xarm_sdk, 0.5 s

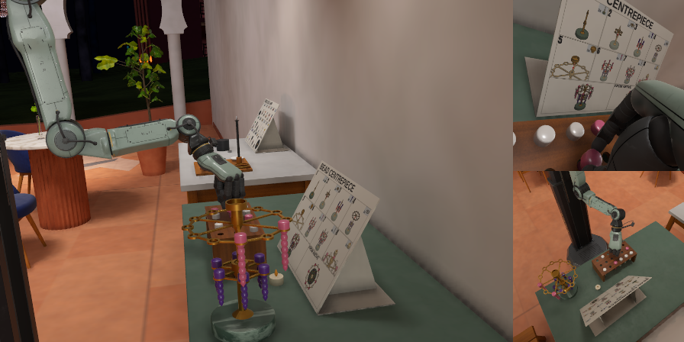R 567 -19 154, 2 -2 -100, 70 -72 2, 8, tips 20 37 148, 21 75 149, 8 54 78, -13 51 69. Camera 400 -1418 594, 17 96 -23, 98 -19 -5
arm.set_servo_cartesian([567.2, -19.3, 154.0, 178.6, 0.1, 44.1])
arm.set_gripper_position(61)
arm.move_thumb(19.7, 36.7, 148.1)
arm.move_index(20.9, 74.6, 149.3)
arm.move_middle(8.1, 53.6, 77.7)
arm.move_ring(-13.4, 50.7, 69.2)

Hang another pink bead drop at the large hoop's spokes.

arm.set_servo_cartesian([565.3, -22.6, 246.8, 178.6, 0.1, 44.1])
arm.set_gripper_position(0)
arm.move_thumb(19.8, 40.6, 147.3)
arm.move_index(20.9, 71.1, 148.4)
arm.move_ring(-13.3, 50.3, 69.2)
